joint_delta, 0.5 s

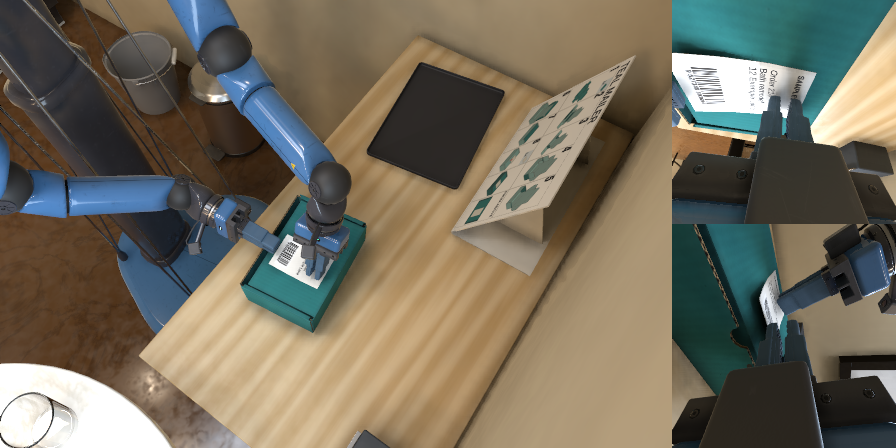R joints -44 -17 82 79 47 -154, 441 -88 908, 98 -5 -17, 17 -1 99, 8. L joints -26 29 54 -159 75 -70, 546 -98 897, -1 -38 -93, 100 -4 0, 10. Torso joints 809. Base. Camera 814 -454 1912, -24 41 -88, 90 44 -4

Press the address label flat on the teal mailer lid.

R470485516517526493501 L500501494501497499501 B500500500
